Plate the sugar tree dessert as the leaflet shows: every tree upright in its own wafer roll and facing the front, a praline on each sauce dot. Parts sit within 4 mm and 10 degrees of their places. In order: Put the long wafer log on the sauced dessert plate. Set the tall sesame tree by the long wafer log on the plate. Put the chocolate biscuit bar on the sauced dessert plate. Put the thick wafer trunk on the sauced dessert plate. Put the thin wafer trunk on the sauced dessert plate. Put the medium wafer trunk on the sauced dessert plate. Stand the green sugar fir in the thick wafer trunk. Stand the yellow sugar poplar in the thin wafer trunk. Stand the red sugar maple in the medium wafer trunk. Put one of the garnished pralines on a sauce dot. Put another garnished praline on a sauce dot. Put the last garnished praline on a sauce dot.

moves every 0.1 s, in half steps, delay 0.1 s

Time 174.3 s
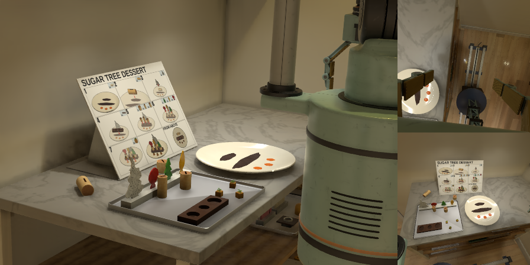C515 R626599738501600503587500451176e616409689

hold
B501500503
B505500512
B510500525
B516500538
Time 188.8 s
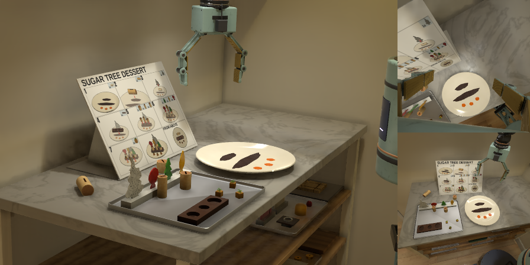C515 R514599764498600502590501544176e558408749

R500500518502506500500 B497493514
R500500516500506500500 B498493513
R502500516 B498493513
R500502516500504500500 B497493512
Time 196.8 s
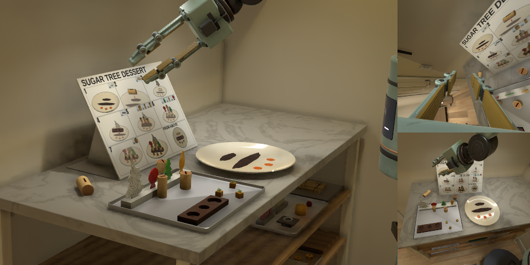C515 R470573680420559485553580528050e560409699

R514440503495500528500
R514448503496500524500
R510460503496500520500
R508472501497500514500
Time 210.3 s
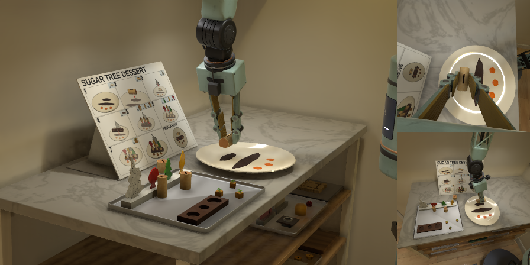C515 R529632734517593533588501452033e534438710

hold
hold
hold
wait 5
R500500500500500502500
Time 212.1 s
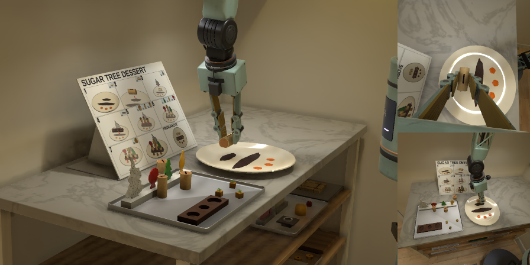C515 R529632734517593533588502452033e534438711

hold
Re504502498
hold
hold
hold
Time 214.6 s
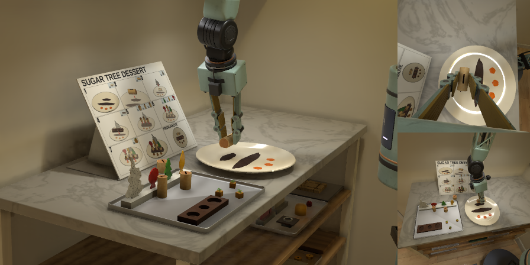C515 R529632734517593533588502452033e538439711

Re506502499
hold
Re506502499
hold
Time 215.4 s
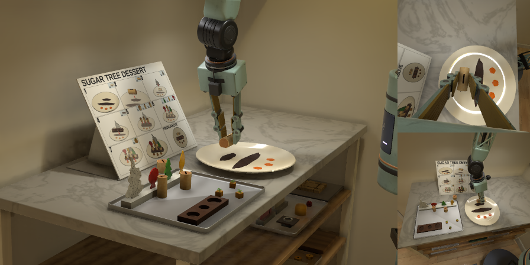C515 R529632734516593533588502452033e540439711

Re506502499
hold
Re506502499
hold
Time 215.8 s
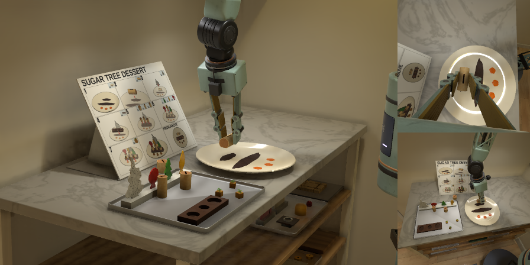C515 R529632734516593533588502452033e541439711

Re506502499
hold
Re508504499
hold
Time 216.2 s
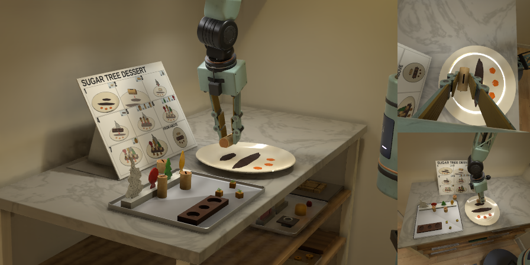C515 R529632734516593533588502452033e543440711

Re508504499
hold
Re506504499
hold
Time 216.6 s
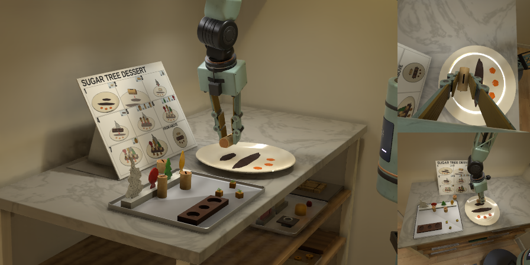C515 R529632734516593533588502452033e544440711

Re508504499
hold
Re508504499
hold
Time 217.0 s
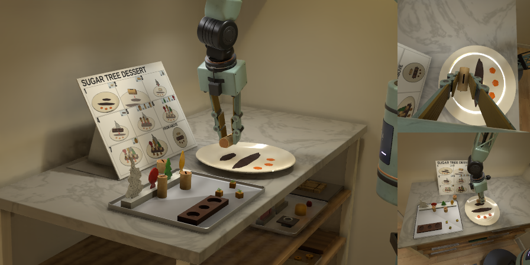C515 R529632734516593533588502452033e546441712

Re506504499
hold
Re508504499
hold
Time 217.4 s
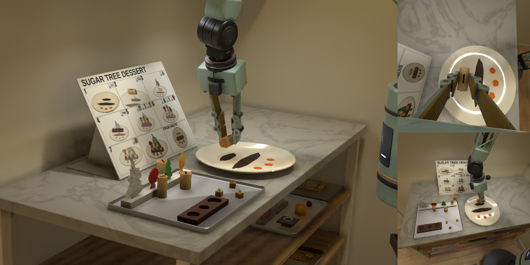C515 R529632734516593533588502452033e547441712

Re508504499
hold
Re508504499
hold
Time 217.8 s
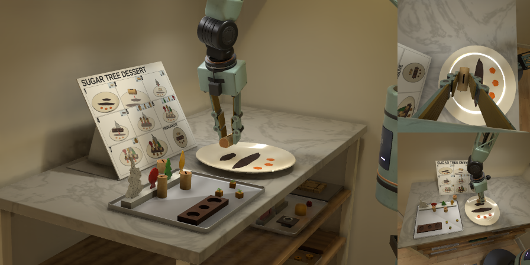C515 R529632734516593533588502452033e548441712

Re510504499
hold
Re508504499
Re508502499
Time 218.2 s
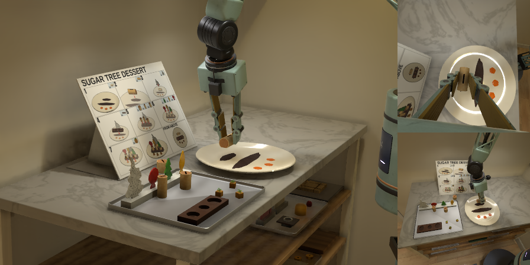C515 R529632734516593533588502452033e550442712

Re508504499
Re508504499
hold
Re508504499
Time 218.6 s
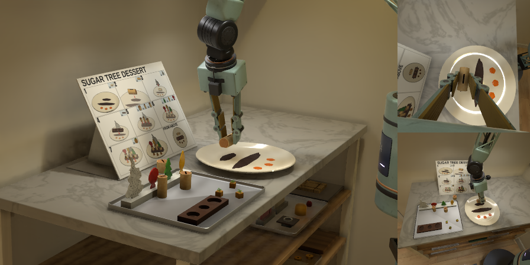C515 R529632734516593533588502452033e552442712

hold
Re510506499
hold
Re508506499
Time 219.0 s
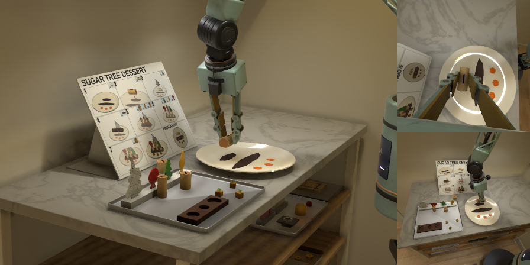C515 R529632734516593533588502452033e554443712

hold
Re508504499
Re510504499
hold
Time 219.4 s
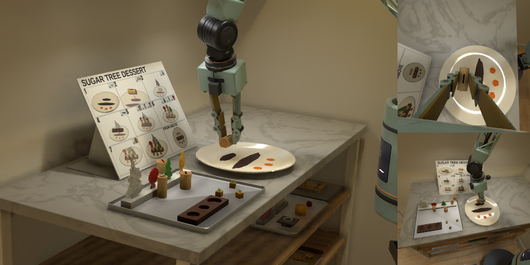C515 R529632734516593533588502452033e555443712

Re508504499
Re510506499
hold
Re508504499
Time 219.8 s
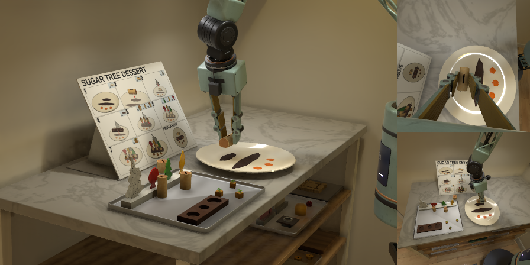C515 R529632734516593533588502452033e557444713

hold
Re508506499
hold
Re510506499
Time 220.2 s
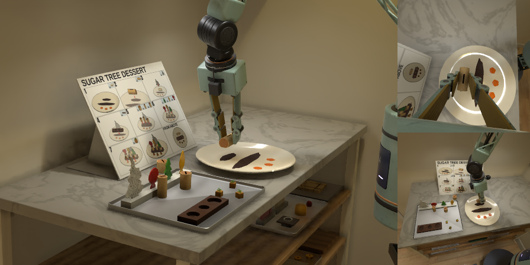C515 R529632734516593533588502452033e559445713

hold
Re510506499
hold
Re508506499
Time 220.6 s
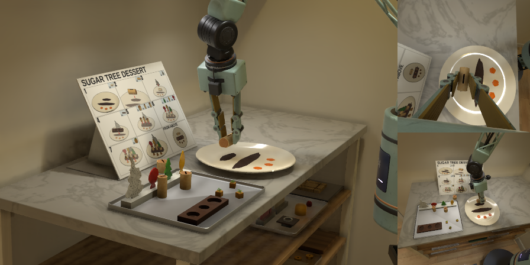C515 R529632734516593533588502452033e561446713

Re510504499
hold
Re508504499
hold
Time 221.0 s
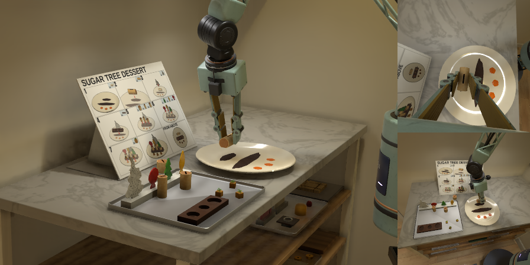C515 R529632734516593533588502452033e563447713

Re510506499
hold
Re510506499
hold
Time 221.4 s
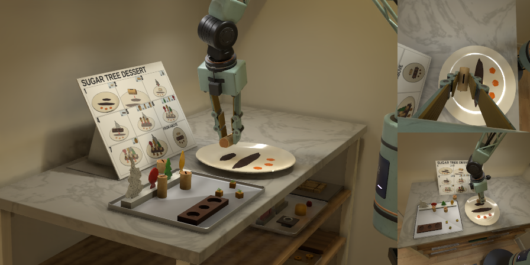C515 R529632734516593533588502452033e565447713

Re508506499
hold
Re508506499
Re510506499
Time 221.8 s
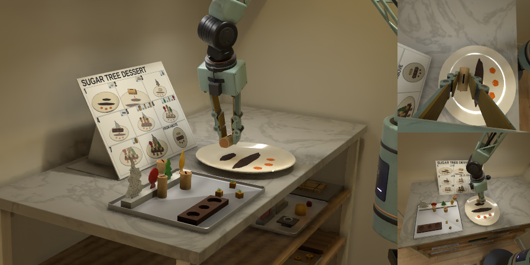C515 R529632734516593533588502452033e566448714

hold
Re508504499
hold
Re508506499
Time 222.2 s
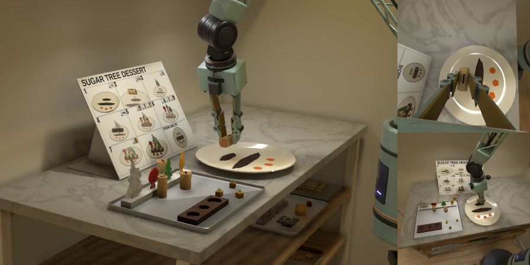C515 R529632734516593533588502452033e568449714

hold
Re508506499
hold
Re510506499
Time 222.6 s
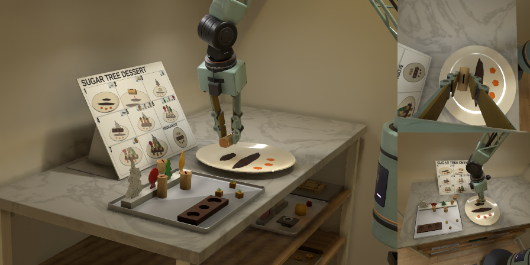C515 R529632734516593533588502452033e570450714

hold
Re508506499
hold
Re508508499
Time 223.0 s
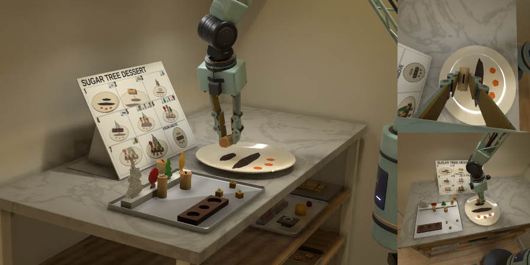C515 R529632734516593533588502452033e571451714

hold
Re508506499
hold
Re508506499
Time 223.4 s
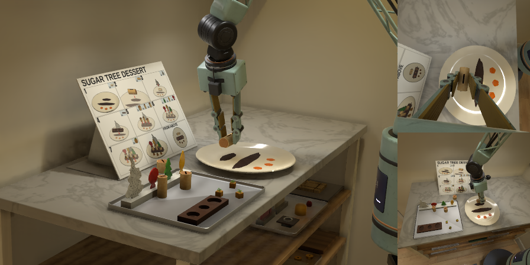C515 R529632734516593533588502452033e573452714

hold
Re508506499
hold
Re506506499
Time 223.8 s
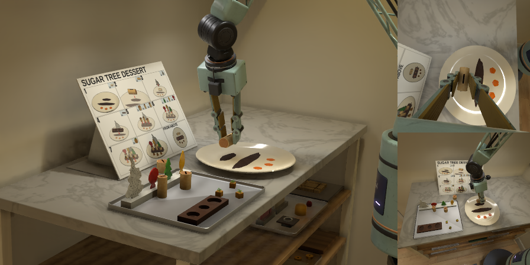C515 R529632734516593533588502452033e575453714

hold
Re508506499
hold
Re506506499
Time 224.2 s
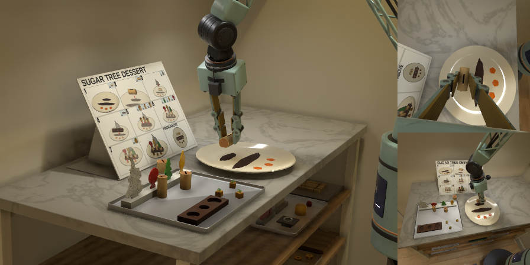C515 R529632734516593533588502452033e576453714

hold
Re506506499
hold
Re506506499
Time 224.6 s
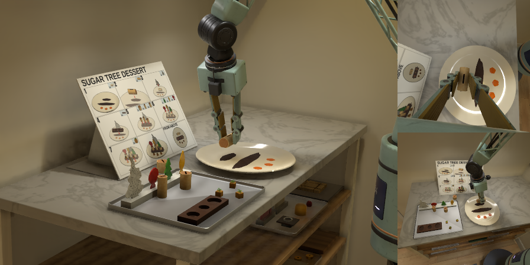C515 R529632734517593533588502452033e577454714

hold
Re506506499
hold
Re506506499
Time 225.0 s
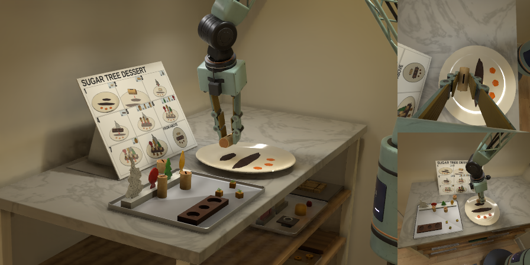C515 R529632734517593533588502452033e578455715

hold
Re506506499
hold
hold
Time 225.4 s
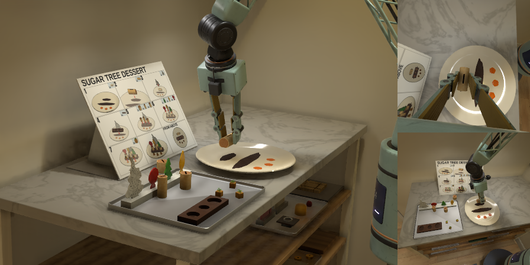C515 R529632734517593533588502452033e580456715

Re504504498
hold
hold
Re506504499
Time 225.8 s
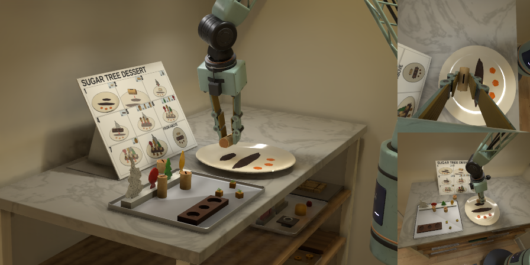C515 R529632734516593533588502452033e581457715

hold
hold
Re504504498
hold
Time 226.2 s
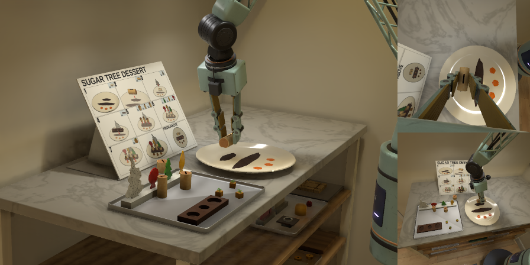C515 R529632734516593533588502452033e582457715

hold
Re504502498
hold
hold
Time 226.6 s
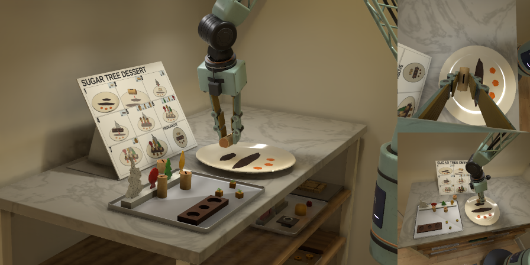C515 R529632734517593533588502452033e582458715

Re504504498
hold
hold
hold
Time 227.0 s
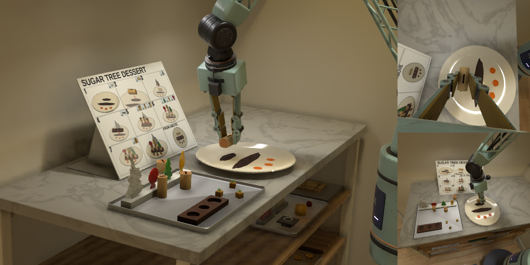C515 R529632734517593533588502452033e583458715

Re504504498
hold
hold
R500500500
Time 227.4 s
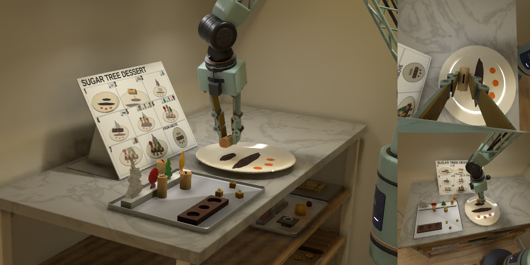C515 R529632734516593533588502452033e584459715

hold
hold
Re504504498
hold
hold
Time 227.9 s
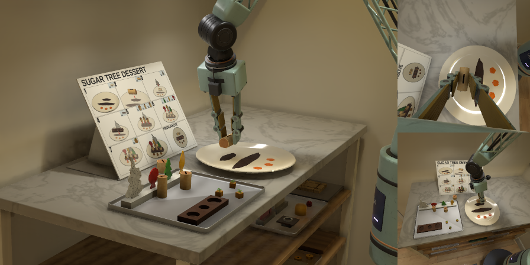C515 R529632734517593533588502452033e584459715

hold
hold
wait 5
Re504504498
hold
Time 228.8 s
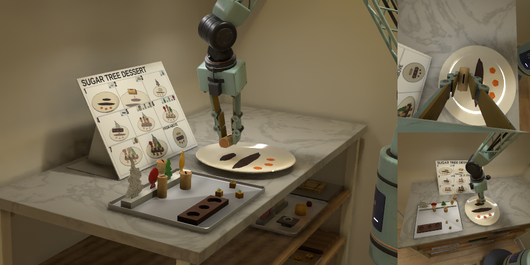C515 R529632734517593533588502452033e584459715

hold
hold
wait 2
R500504500
R500508500
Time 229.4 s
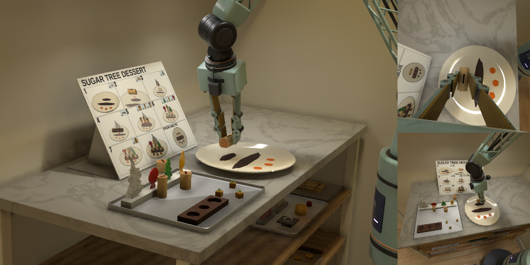C515 R529632734517593533588502452033e585460715

R500510500
R500510500
R500510500
R500510500
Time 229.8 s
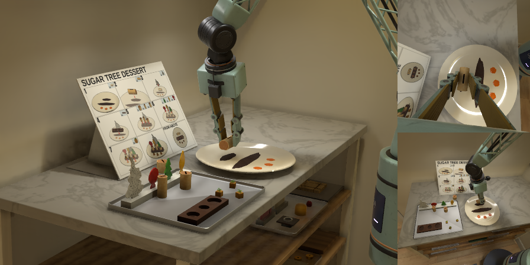C515 R529634734517593533588501452033e583461715

R500510500
R500510500
R498510500500502500500
R498508498
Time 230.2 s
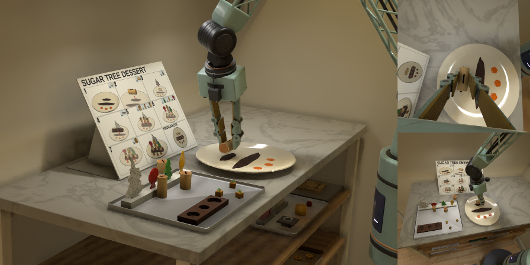C515 R529636735517593533588502452033e582462715

R500510500
R502510500
R500510500
R500510500
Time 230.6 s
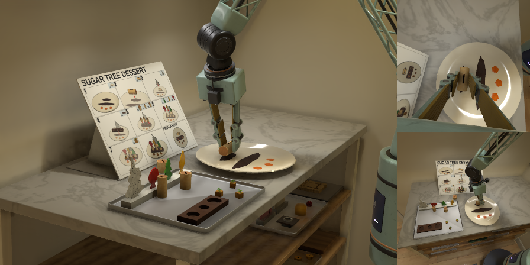C515 R529638734517593533587501451033e580463715

R500510500
R500510500
R500506500
hold
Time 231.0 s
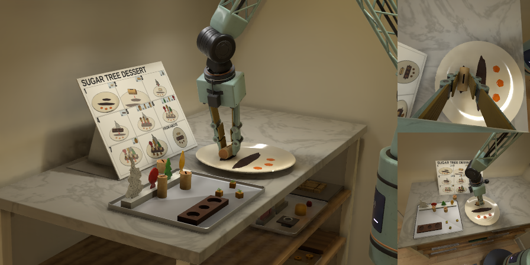C515 R529641734517593533587501451033e578464715

R498500500
R498502500
hold
hold
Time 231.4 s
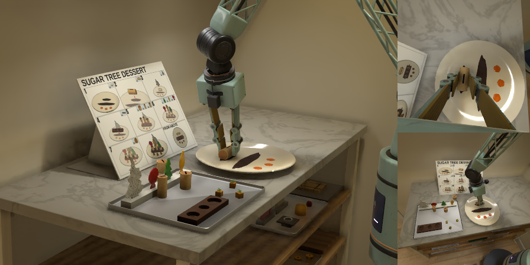C515 R529641734517593533587501451033e578464715

hold
hold
R500502500
hold
R500502500
R500500500
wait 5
R500500498500500500511
hold
